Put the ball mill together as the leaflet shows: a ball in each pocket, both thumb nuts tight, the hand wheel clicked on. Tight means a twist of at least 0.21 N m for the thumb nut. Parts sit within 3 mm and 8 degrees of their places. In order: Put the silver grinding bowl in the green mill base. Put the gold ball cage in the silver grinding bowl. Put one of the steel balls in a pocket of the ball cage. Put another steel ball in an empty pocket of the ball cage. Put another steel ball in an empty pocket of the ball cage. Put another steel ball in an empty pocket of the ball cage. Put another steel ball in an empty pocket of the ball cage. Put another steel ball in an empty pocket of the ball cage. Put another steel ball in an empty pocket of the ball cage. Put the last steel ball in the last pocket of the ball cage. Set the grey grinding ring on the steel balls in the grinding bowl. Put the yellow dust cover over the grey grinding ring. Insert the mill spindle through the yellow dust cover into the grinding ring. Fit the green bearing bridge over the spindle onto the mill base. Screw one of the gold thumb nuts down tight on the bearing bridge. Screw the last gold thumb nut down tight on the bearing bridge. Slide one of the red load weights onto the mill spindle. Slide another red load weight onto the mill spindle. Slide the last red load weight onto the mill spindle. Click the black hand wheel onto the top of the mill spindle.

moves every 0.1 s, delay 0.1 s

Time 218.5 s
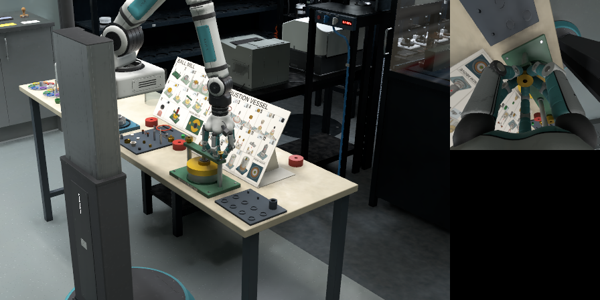C523 R499710740500600500431500573024t500480646i518494646m512516646r489517646l482495646e467552755

R499501501500552500500
R499501501500552500500
R499501501500552501500
R499501501500553501500
R499501501500553500500
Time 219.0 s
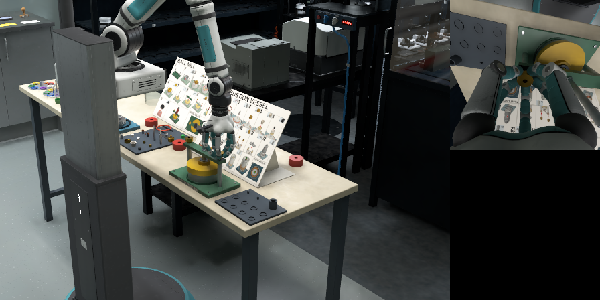C523 R499710740500600500522500598024t500480646i518495646m511516646r489517646l482495646e467552755

R499501501500552500500
R500501500500552500500
R500501500500552500500
R500501500500552500500
R500501500500552500500
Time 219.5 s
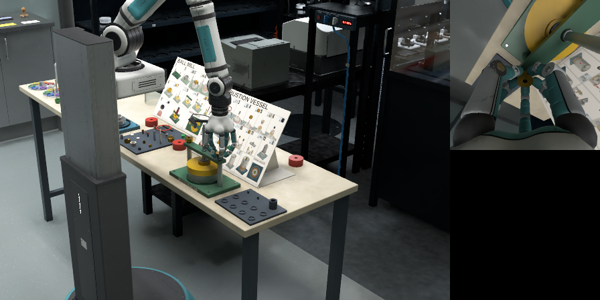C523 R498710740500600500593500536024t500480646i518495646m511516646r489517646l482494646e467552755

R500501500500553500500
R500501500500553500500
R500501500501552500500
R500501500501552500500
R500501500500552500500
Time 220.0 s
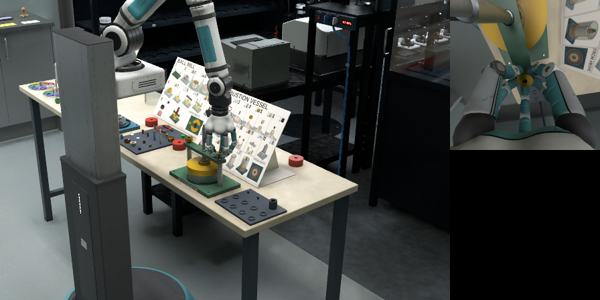C523 R499710741500600501581500441024t500480646i518495646m511516646r488516646l482494646e467552755

R499501500500552500500
R499501500500552500500
R499501500500553501500
R499501500500553501500
R499501500500552500500
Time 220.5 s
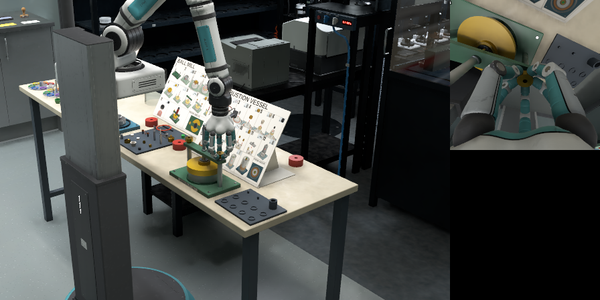C523 R499710741500600501496501400024t500480646i518495646m511516646r489516646l482494646e467552755

R499501500500552500500
R499501500500552500500
R499501500500552500500t500513493i485507491
R499501500500553501500
R499501500500553501500
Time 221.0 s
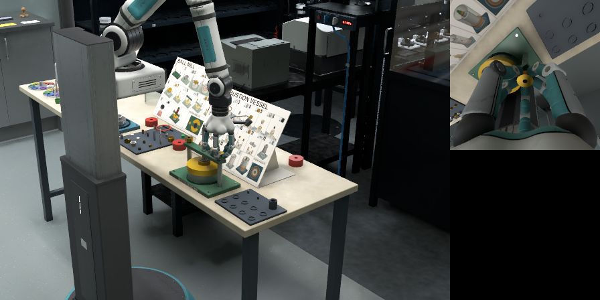C523 R499710741500600501414501448024t500480645i518495646m511516646r488517646l482494646e467552755

R499501500499552500500
R498501500499538500500
R499501500500517500500
hold
R499501501500501500500
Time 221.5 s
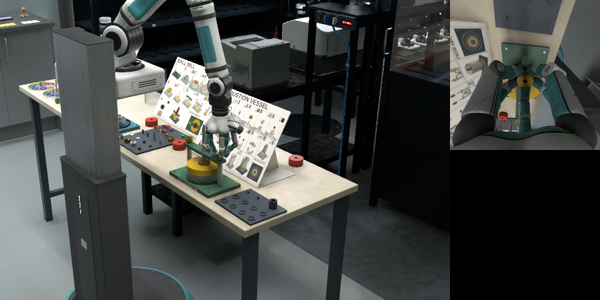C523 R499710740500600500402500519024t500481645i518495646m511517646r488517646l482495646e467552755

hold
R499499500
hold
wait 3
R499501500500498500500t500507497i492504496m496492496r505492496l509504495
R499501501500496500500t500501500i499500500m500499500r501499500l501500500
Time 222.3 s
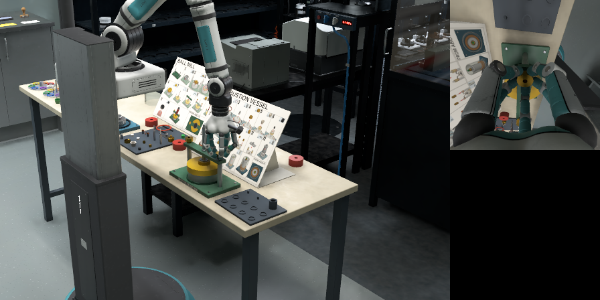C523 R499710740500600501402500520024t500481645i518495646m511517646r488517646l482495646e467552755

R499501501500495500500t500499500i501500500m501500500r500501500l499500500
R499501500500491500500
R499501500500475500500t500499499i500500499m500500499r499501499l499500499
R499500500500458500500i501499500m501500500
R499500501500451500500t500497500i503498500m502502500r498503500l497500500
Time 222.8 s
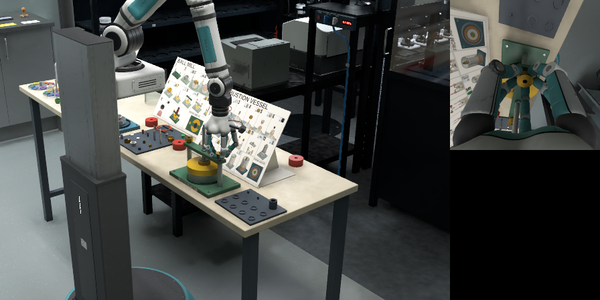C523 R499710740500600501400500498028t500479646i520495646m512518646r488518646l480493647e467552755

R498499501500449500500i503498500m502502500r498502500l497500500
R498499500500449500500t500498500l498500500
R499499500500449500500t500499500i503499500m501501500l498499500
R500499500501449499500t500498500m501501500l498499500
R500499500501449499500t500498501r499501501
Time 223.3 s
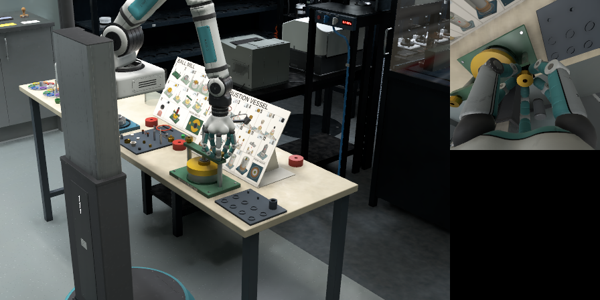C523 R498710740499600500444500417033t500476645i523493646m514520646r485520646l477493646e467552755

R499499500500449500500
R499499501500449500500m501501501
R499498501500449500500
R499499500500450500500
R499499500500450500500
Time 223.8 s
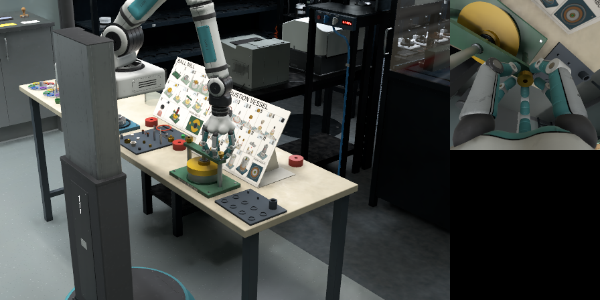C523 R498710741499600500538501407037t500474646i525492646m515521647r485521647l475492646e467552755

R499499500500449499500
R499499500501449499500
R499499500500449500500
R499500500500449500500
R500500501500449500500
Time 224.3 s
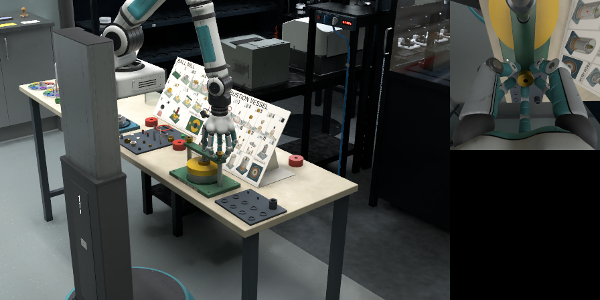C523 R498710740500600501598500479037t500474646i525492646m516522647r484521647l475492646e467552755

R500499500500449500500
R499499500500449500500
R499499500500449499500
R499500501500449499500
R499499500500450500500
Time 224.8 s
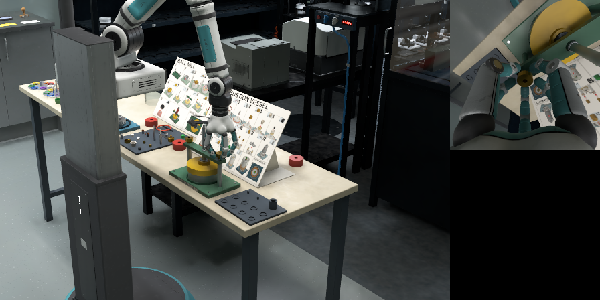C523 R498710741500600501572500570037t500474646i525492646m516522647r484521647l475492646e467552755

R499499500500450500500
R499499500500449500500
R499500501500449500500
R500500501500449499500
R500499500500449499500
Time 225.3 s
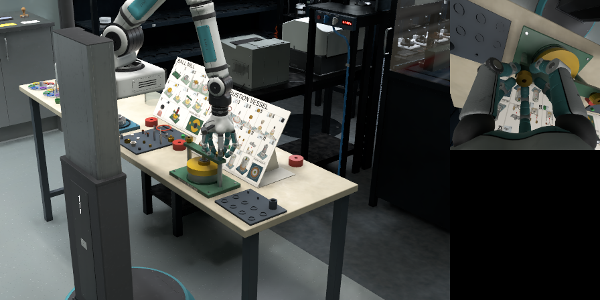C523 R498710741499600500483499599037t500474646i525492646m516522647r484521647l475492646e467552755

R499499500500449500500
R499499500500463500500
R499500500500484500500
hold
hold
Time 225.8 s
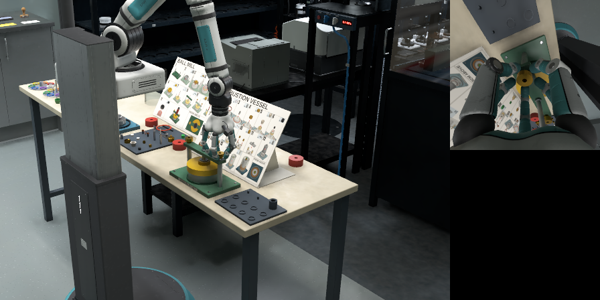C523 R498710740499600500422499562037t500474646i525492646m516522647r484521647l475492646e467552755

Rm499499499
R499499501500502500500t500504500i497501500m497496499r502497500l503501500
R499499501500504500500t500505500i496501500m497495500r503496500l504501500
R499499500500506500500t500505500r503496500l504501500
R499499500500509500500t500504500i496501500m498496500r503496500l504501500
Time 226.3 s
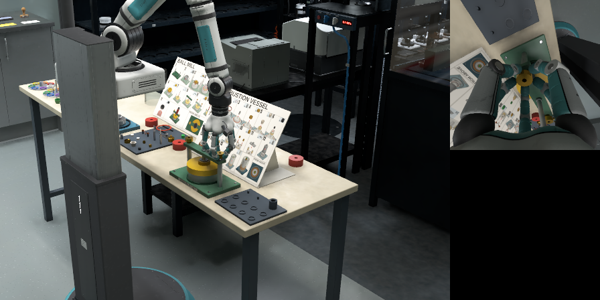C523 R498710741499600500424499565030t500477647i523493646m513518647r486519647l477493646e467552756

R499499500500525500500t500501499i499500499m499499499r501499499l501500499
R499500500500542500500t500504498i495501498m496495497r504495497l506502497
R499500500500549500500t500508495i491503495m493492494r506492494l510503494
R499499500500550500500t500511495i488504494m491489493r507489493l512504494
R499499500500551500500t500511494i488504493m491489492r507487492l513503493
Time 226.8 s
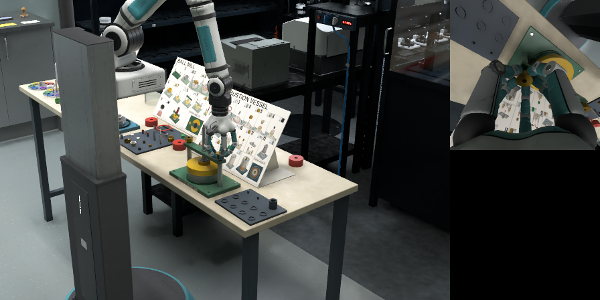C523 R498710741500600501479499598024t500479646i518494645m512516646r489517646l480494645e467552755

R499499500500551500500t500512494i487505493m490488492r507485492l515503493
R499499500500551500500r507485491l515503492
R499498500500551501500
R499498500500551501500
R499499500499551500500
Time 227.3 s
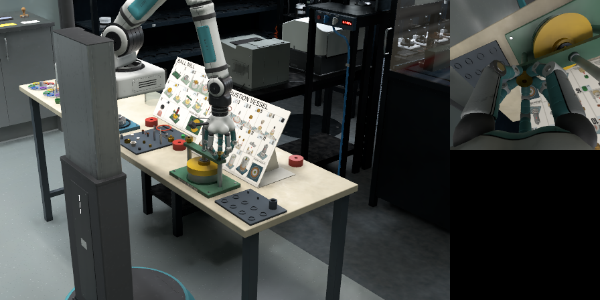C523 R498710741499600501570500572023t500480646i518494645m511515645r490517646l480495645e467552755

R499499500499551500500
R499499500500551500500
R498499500500551500500r506484491
R498499499500551500500
R498499500500551501500
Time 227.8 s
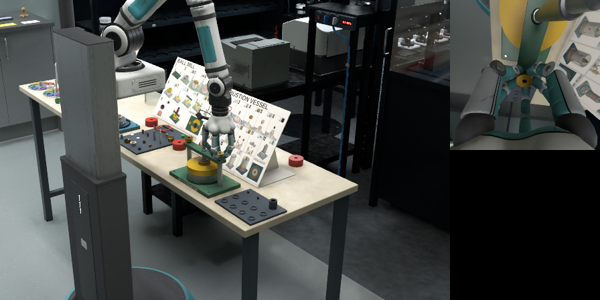C523 R499710741500600500598500482023t500480646i518494645m511515645r490517645l481494645e467552755

R498499500500551501500
R498499500500551500500
R498499500500551500500
R497499500500551500500i488506492m492487492r505484492l514503493
R497499500500551500500
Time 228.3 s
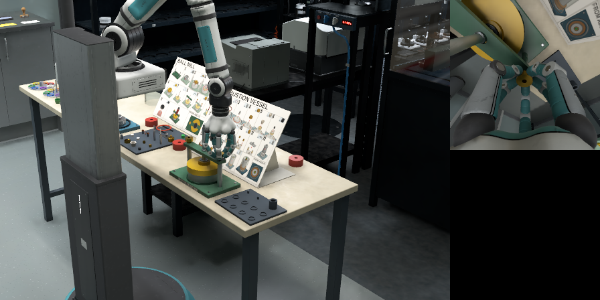C523 R499710741500600500540500409023t500480646i518494645m511515645r489516645l481494645e467552755

R497499500500551500500
R497499501500550500500
R497499501500550501500
R498499501500551501500
R498499501500551500500
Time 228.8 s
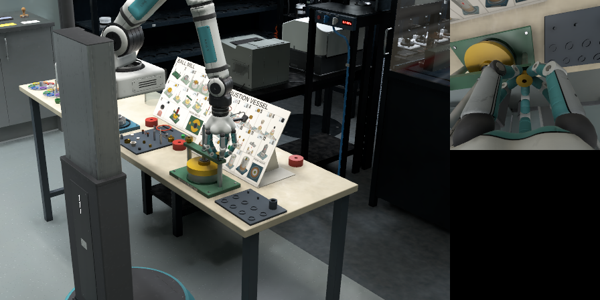C523 R499711740499600500447500415023t500479646i518494644m511515645r489516646l481494645e467552755

R498499501500551500500
R498499501500551500500
R498499501500551500500
R498499502500551500500
R499499501500537500500m492488493r504484492
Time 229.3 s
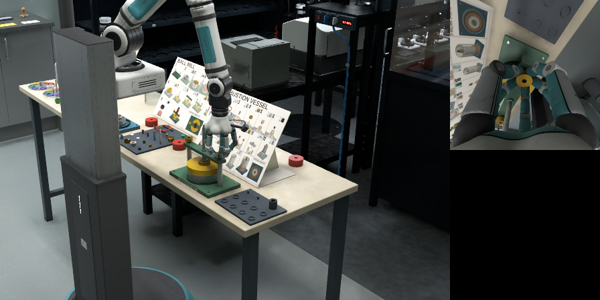C523 R498711740500600501400500496023t500479646i518494644m511515645r489516646l481494645e467552755

R499499501500516500500
hold
Ri489505494m493490494r503485493l513503494
Ri488505493m492489493r506486492l514503493
R499499501500498500500t500506497i494503497m496494497r502493496l507502497
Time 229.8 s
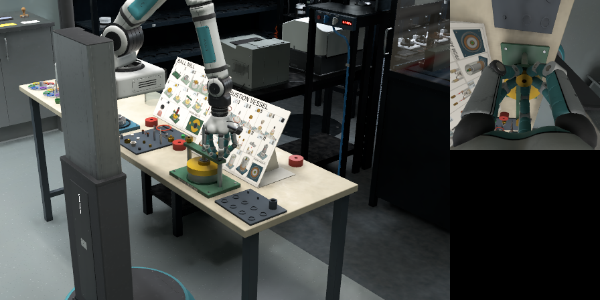C523 R498711740500600501402500520023t500479646i518494644m511515645r488516646l480493645e467552755

R499499501500496500500t500499500i500500499m500499500r501500500l500501500
R499499501500495500500i501500500m501500500r500501500l499500500
R499499501500495500500m501500500r500501500
R499499501500483500500t500500499i501500500m501501500r499500500l499500500
R500499501500464500500t500499500r499501500
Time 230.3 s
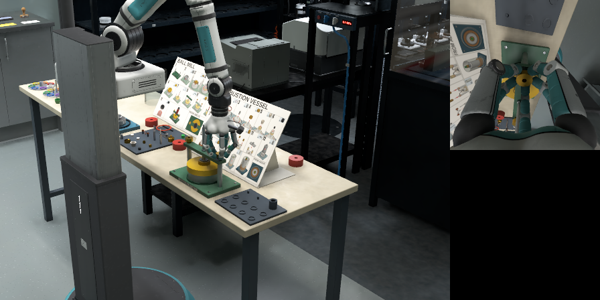C523 R498710740500600501401500511027t500477647i520494645m512517646r488517646l479493646e467552755

R500499501500452500500t500497499i503498499m502502499r498503499l497499499
R500499501500449499500t500497500m502502499r498503500
R499500501500449499500l499500499
R499500500500449500500i501500501m502502501r498502501l499500501
R500499500500449500500i500500501
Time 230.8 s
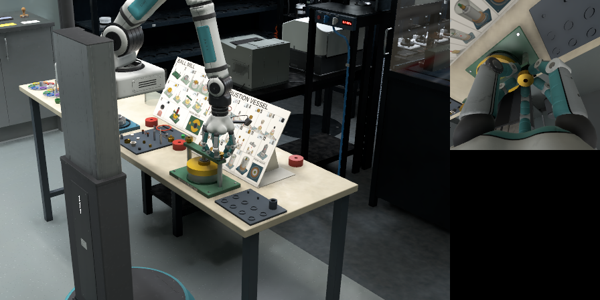C523 R498710741500600500431500428033t500474646i523492644m514519645r486520646l477492645e467552755

R500499500500449500500i501500502m501502501l499500501
R499499500500449500500t500499500i501500501r499501500
R499499501501449499500i502500501l499500500
R499499501501450499500m501501500
R499500500500450500500
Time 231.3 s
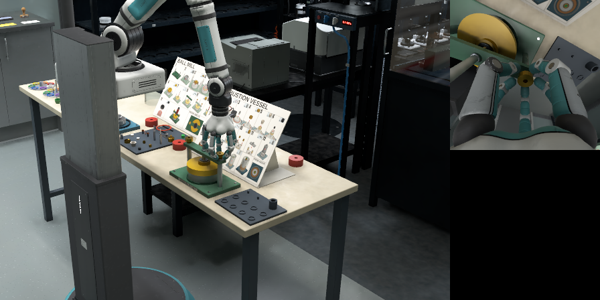C523 R499710741500600501521501402037t500473646i525492646m515521646r484521646l475492646e467552755

R499500500500449500500t500500501
R500499500500449500500
R499499500500449500500i501499500
R499499500500449499500
R499499500500449499500
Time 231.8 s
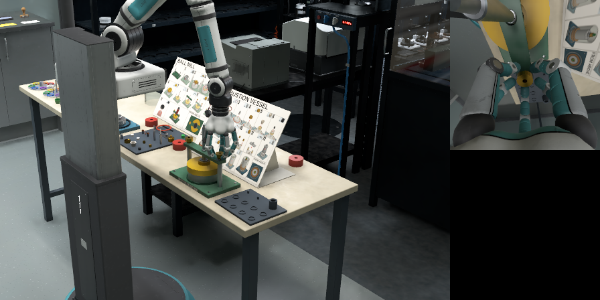C523 R499710741499600501593501462038t500473647i525492646m516522646r484521646l475492646e467552755

R499499500500449500500
R500500501500449500500
R500500501500449500500
R499499500500449500500
R499499500500449500500
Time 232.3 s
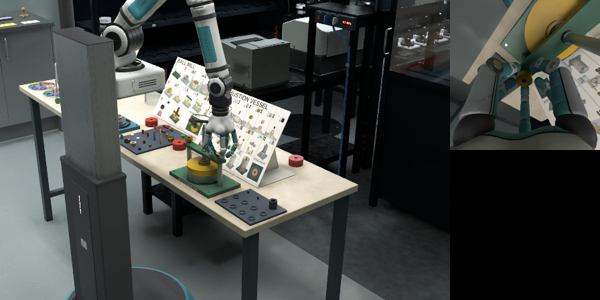C523 R499710741499600501583500556038t500473647i526491646m516522646r484521646l475492646e467552755

R499499500500450499500
R499500500500450499500
R499500500500449500500
R499499500500449500500
R499499501500449500500
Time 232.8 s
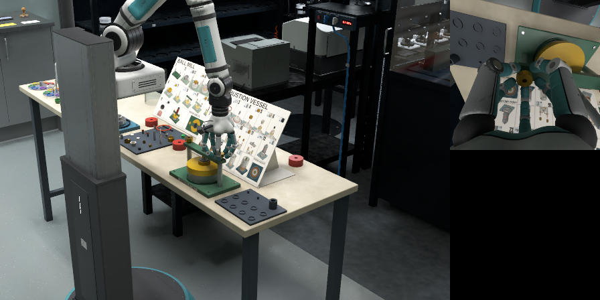C523 R499710741500600500500500600038t500473647i526491646m516522646r484521646l475492646e467552755

R499499501500449500500
R500499500500449499500
R500499500500456499500
R499500500500475500500
hold
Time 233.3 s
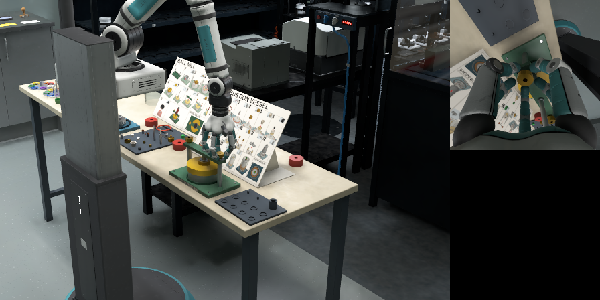C523 R499710741500600500423500564038t500473647i526491646m516522646r484521646l475492646e467552756

hold
R499499500500503500500t500501499
R499499500500505500500t500505499i497501500m498497500r502498500l503501500
R499499501500505500500t500505500i496501500m497496500r502497500
R499499501500508500500l504501500
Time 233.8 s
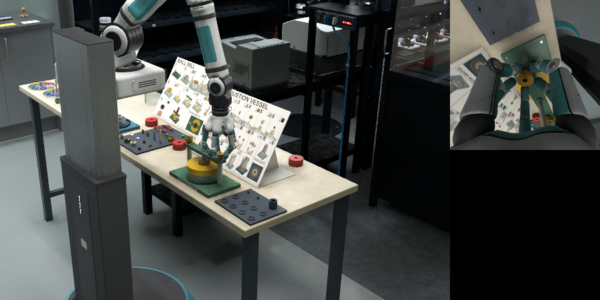C523 R499710741500600500424499565034t500476646i525492646m515521647r485521646l476492646e467552755

R499499500500525500500t500504500i496501500m497496500r502497500l504501500
R499500500500542500500t500500499i496502500m497497500r502497500l504501500
R499500500500549500500t500500499i496502500r502497500
R499500501500551500500t500505498i496502498m497496497r503496498l504501498
R499499501500551500500t500510496i489504494m493490493r507491494l511503494
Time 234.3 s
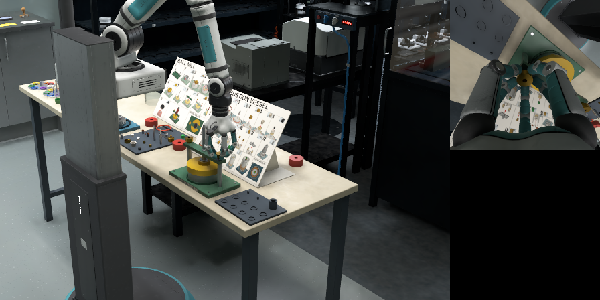C523 R499710741500600501479499598027t500478646i521493647m512517647r488517646l479494647e467552755

R499499500500551500500t500514494i484505490m489486490r509487491l517504490
R499499500500551501500m490487491
R499499500500551501500
R499498501500551500500
R499498501500551500500
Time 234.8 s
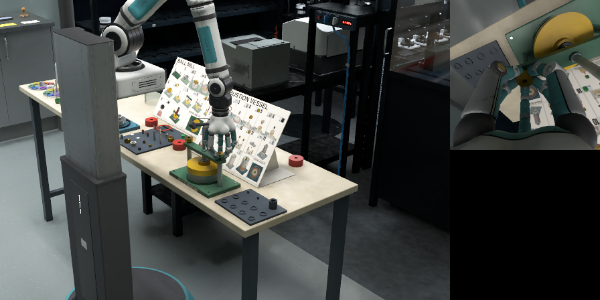C523 R499711741500600501570500572023t500480646i519494645m511515646r489515645l480496645e467552755

R499499500500551500500
R499498501500551500500
R499498501500551500500
R498499501500551501500
R498499501500551501500
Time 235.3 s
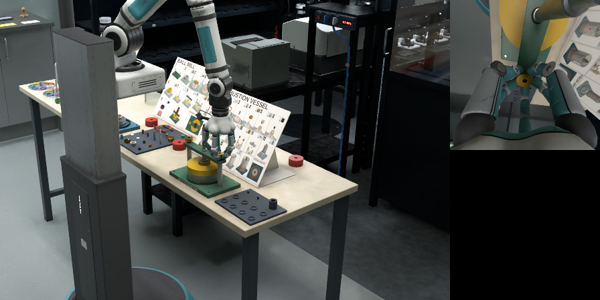C523 R499711741500600500598500482022t500480646i519494645m511515646r489515645l480496645e467552755

R499498501500551500500t500512493i486503492m489488491r509489492l516502491
R498498501500551500500
R498499501500551500500
R499499501500551500500
R499498501500551500500
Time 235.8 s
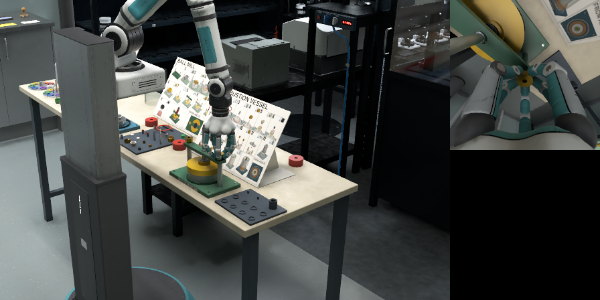C523 R499711740500600501541501409022t500481646i519495645m511515646r489516645l481496645e467552755

R499498501500551500500
R499499501500551500500
R499498501500551500500
R499498501500551500500
R499499502500551500500i486502492m489488491l516501491
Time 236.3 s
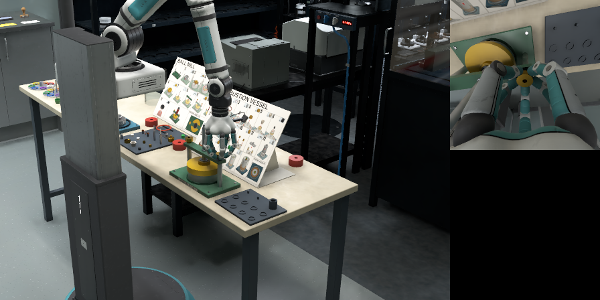C523 R499711740500600501447501415023t500481646i519495645m511515646r489516645l481496645e467552755

R499498502500551501500
R499498501500551501500
R499499501500551500500
R499498501499550500500
R499498501500537500500
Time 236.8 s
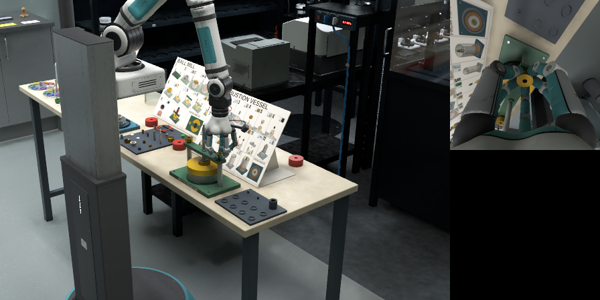C523 R498711740500600501400500496022t500480646i519494645m511515645r489516645l481495645e467552755

R500498501500517500500
hold
Rt500511494i488501495m490491493r506491495l513500494
Rt500512494i487502494m489490493r507490494l514501493
R500498501500498500500t500506497i494501497m495495497r503495497l507500497
R499499501500496500500t500499500i500500499m500499500r501500500l500500499
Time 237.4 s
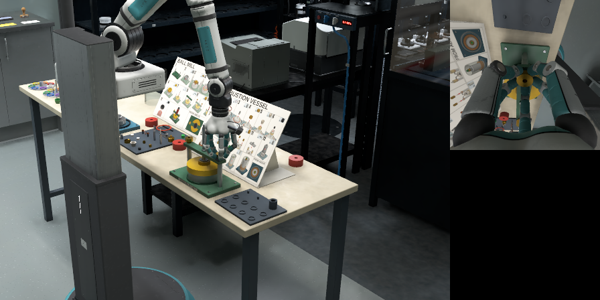C523 R499711741500600500402499520023t500480646i519494646m512515646r489516645l481495645e467552755

R499499501500495500500m501500500r500501500l499500500
R500499501500494500500i500499500
R500499501500482499500t500500499i500499500m500501500r500501500l499500500
R499499500500464499500t500499500i501499500m501501500r499501500
R499499500500453500500t500496500i502498499m502502499r498503499l497499500
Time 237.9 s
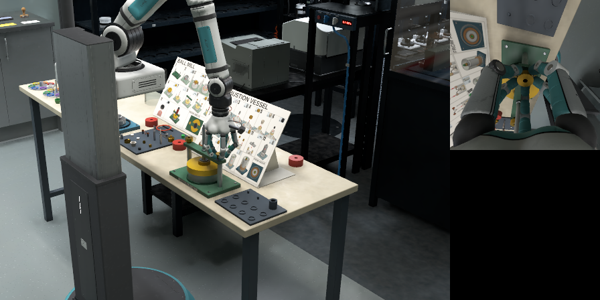C523 R499711741500600500400500504027t500479646i522494646m513517646r488517646l479495646e467552755

R499498500500449500500i502499499m502502499
R500498501501449500500i501500500r499501500
R499499501501449500500m501502500r500501500l499499500
R499500500500449499500t500499500i501500501r499501501l499498500
R499500500500449499500i502499501m501502501r499502501l498498501
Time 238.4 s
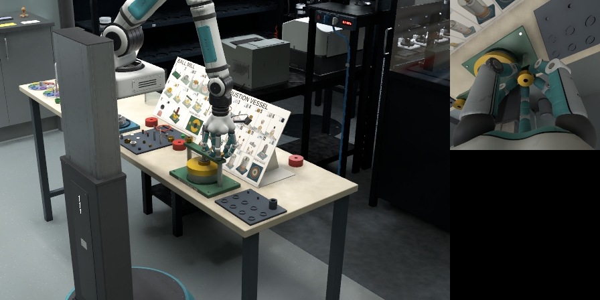C523 R499710741499600501438500421033t500475646i523493645m515519646r486520645l477494646e467552755

R499499500500449500500t500499501
R499499500500449500500r499501501
R500499500500449500500
R500499500500450500500
R499499500500450500500
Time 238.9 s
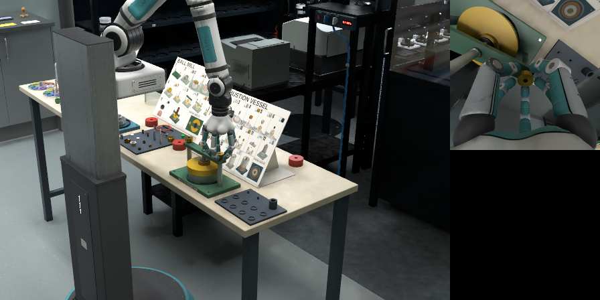C523 R499710741499600500531501405037t500473647i525492646m516521646r485521646l475492646e467552755

R499499500500449499500
R499500501501449499500
R499500501500449500500
R499499500500449500500
R499499500500449500500
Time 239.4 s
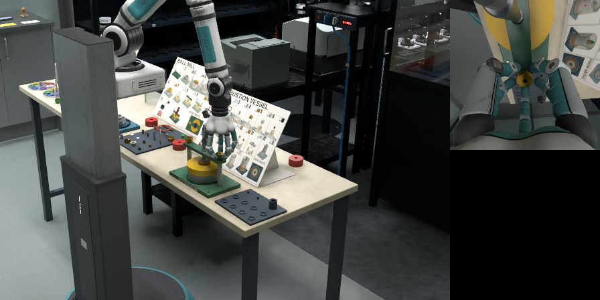C523 R499710741500600501596500472037t500473647i525492646m516521646r485521646l475492646e467552755

R500499500500449500500
R500499500500449500500
R499500500500449500500
R499500500500449499500
R499499501500450499500
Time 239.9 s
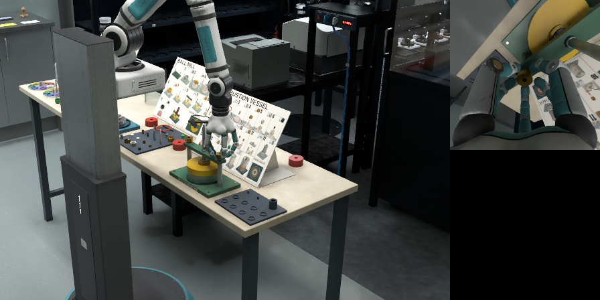C523 R499710741499600501577500564037t500473647i525492646m516521646r485521646l475492646e467552755

R499499501500450500500
R499499500500449500500
R499499500500449500500
R499499500500449500500
R500500500500449499500
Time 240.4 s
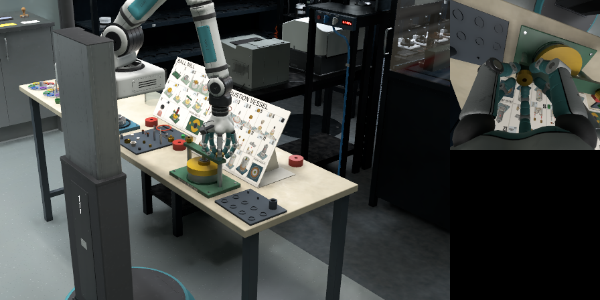C523 R498710741499600500490499600037t500473647i525492646m516521646r485521646l475492646e467552755

R500500500500449499500
R499499501500456500500
R499499501500475500500
hold
hold
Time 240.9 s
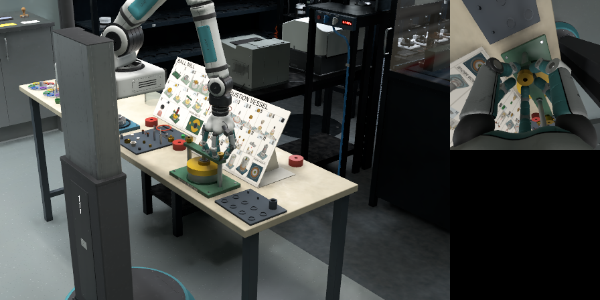C523 R499710741500600500422500562037t500473647i525492646m516521646r485521646l475492646e467552756

R499499500500503500500t500501500
R499499500500505500500t500505500i497501500m498497500r502497500l504501500
R499499500500505500500t500506500i496501500m497496500r503496500
R499500500500508500500t500506500i496501500l505501500
R499500500500525500500t500502500i496501500m497496500r503496500l505501500
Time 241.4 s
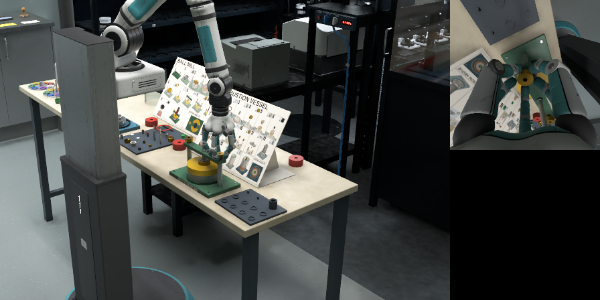C523 R499710741500600500425499566031t500477647i523493646m514519647r486520647l477493647e467552755

R499500501500542500500t500502499i499500500m499499500r500499500l501500500
R499499501500549500500t500506497i494502497m496495497r504494497l506502497
R499499500500551500500t500511494i488504493m492490493r507490493l513504493
R499499500500551500500t500514493i484506491m489486490r510487491l516505491
R499499501500551501500
